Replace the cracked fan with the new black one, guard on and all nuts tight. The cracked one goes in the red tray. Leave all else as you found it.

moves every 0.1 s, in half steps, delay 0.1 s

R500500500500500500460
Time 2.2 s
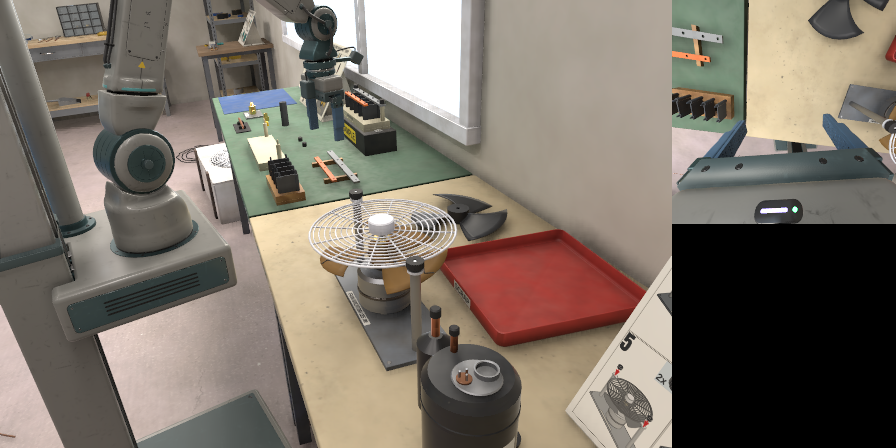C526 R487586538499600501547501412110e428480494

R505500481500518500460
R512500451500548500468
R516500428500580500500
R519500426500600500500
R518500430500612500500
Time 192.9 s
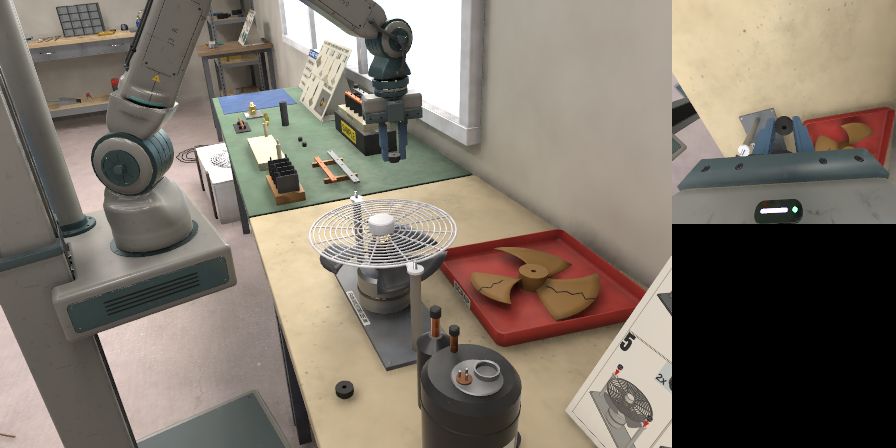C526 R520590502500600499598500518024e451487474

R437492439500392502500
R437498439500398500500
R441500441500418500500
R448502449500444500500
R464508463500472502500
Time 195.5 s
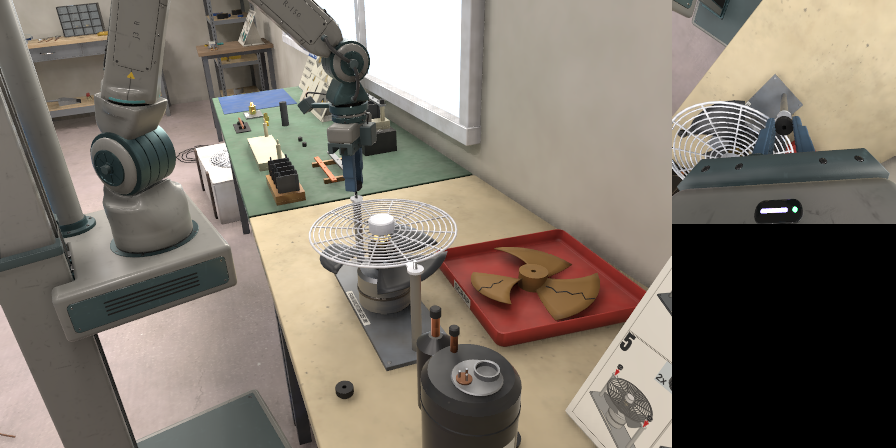C526 R501597482500600499539501592024e436481465

R500512500
R500512500
R500516500
R500512500
hold
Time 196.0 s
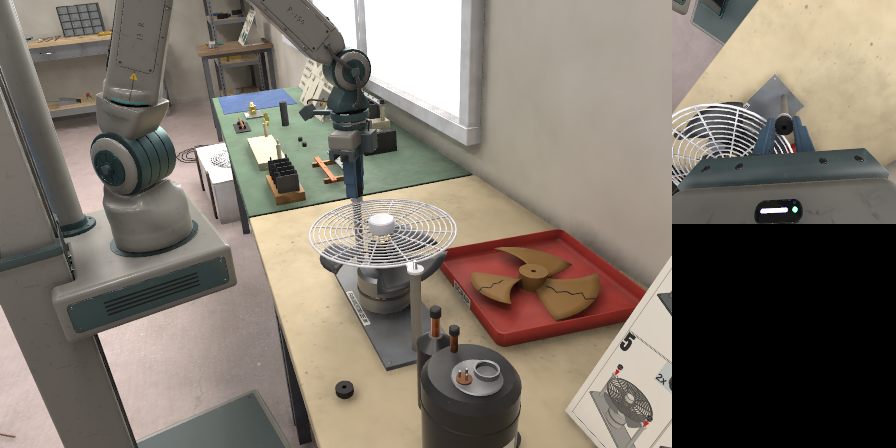C526 R501600482500600499539501592024e439482464

hold
R502504500500546500500
R502504500500592500500
R502504500500618500500
R500504500500620500500
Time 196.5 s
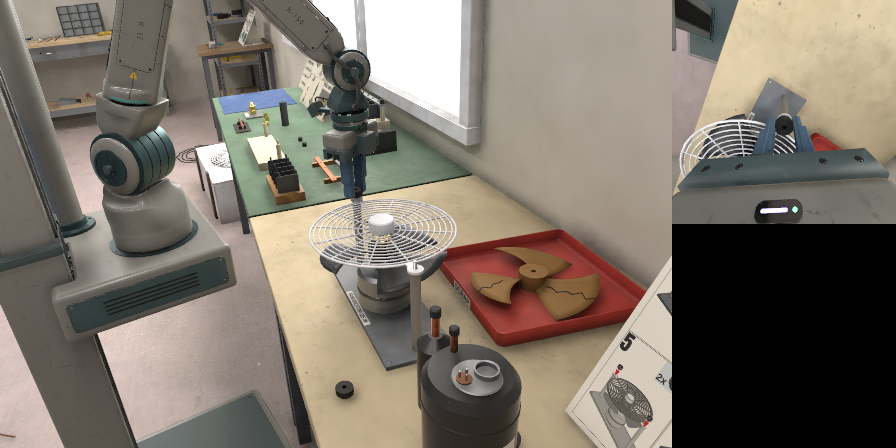C526 R501600482499600499571501571024e439482466

R500504500500620500500
R500504500500622500500
R498504500500622500500
R498504500500622500500
R498504500500620500500
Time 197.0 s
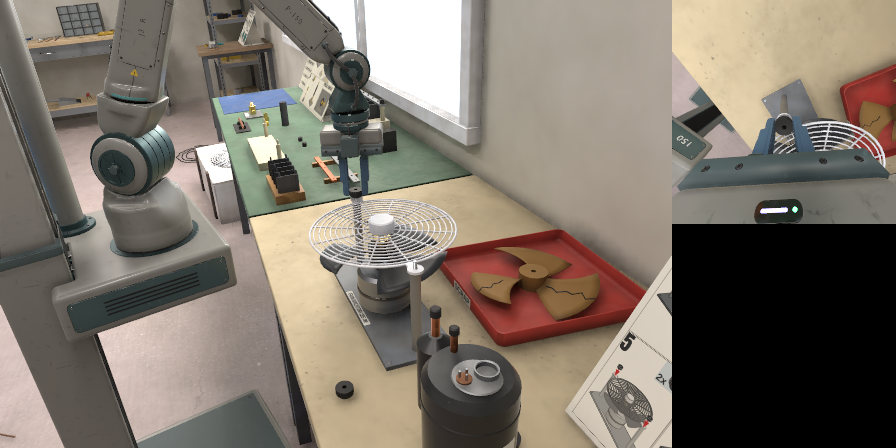C526 R500600482499600500597501476024e438482471

R498504500500620500500
R496504499500622500500
R496504499500622500500
R496504499500620502500
R496504501500620502500
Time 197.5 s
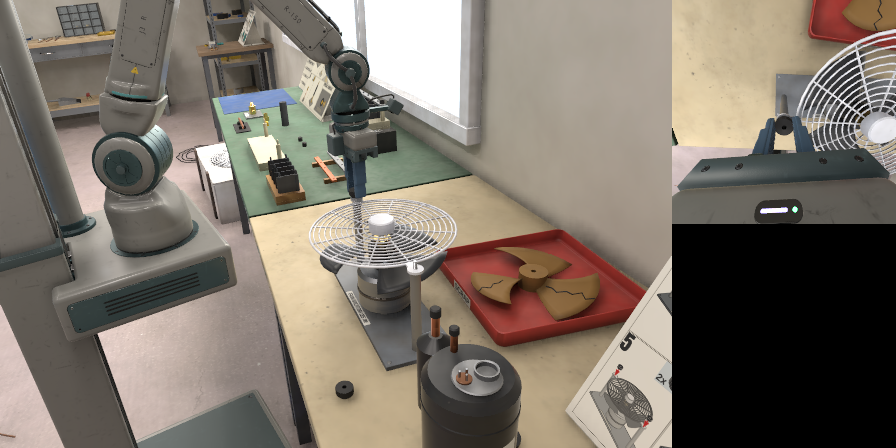C526 R501600483500600501529501404024e438481476

R496504501500622502500e500500510
R496504501500622502500
R496504501500620500500
R495504503500620500500
R495504503502620500500
